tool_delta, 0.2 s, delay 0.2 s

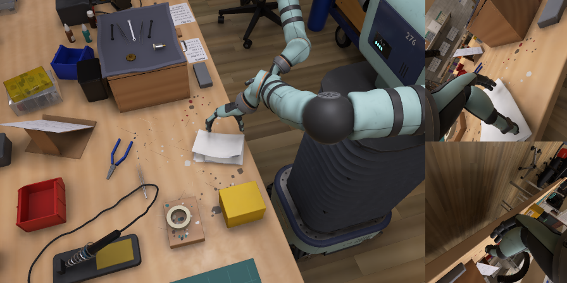R 111 823 783, -95 31 9, 4 37 -93, 15, tips 12 26 105, 18 54 105, 3 53 106. L 29 803 597, -3 99 -11, 100 2 -7, 81, tips 14 10 103, 18 -87 104, 4 -86 105. Camera 1602, -1 83 56, 100 1 0

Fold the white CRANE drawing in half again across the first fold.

R500500501t500499500i500500500m500499500 L501509500499498504500t499502500i500498500m500497500
